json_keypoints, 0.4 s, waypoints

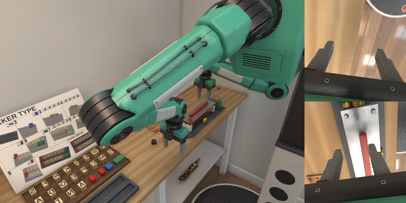R 369 -155 121, 0 -1 -100, -100 0 0, 46. L 264 271 90, 0 1 -100, -100 0 0, 73. Base. Camera -131 801 694, 60 -63 -49, -74 -67 -5
{"right": {"points": [369.0, -153.1, 241.3, 402.2, -154.9, 121.4, 336.7, -155.0, 121.1]}, "left": {"points": [263.3, 269.8, 209.9, 217.1, 271.0, 89.7, 310.6, 270.7, 90.1]}, "base": [0.0, 0.0, 0.000]}

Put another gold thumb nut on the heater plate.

{"right": {"points": [398.6, -296.1, 230.2, 431.4, -300.9, 110.3, 365.9, -301.0, 110.3]}, "left": {"points": [263.1, 269.3, 210.1, 217.0, 270.6, 89.9, 310.4, 270.2, 90.3]}, "base": [-0.1, 0.0, 0.000]}
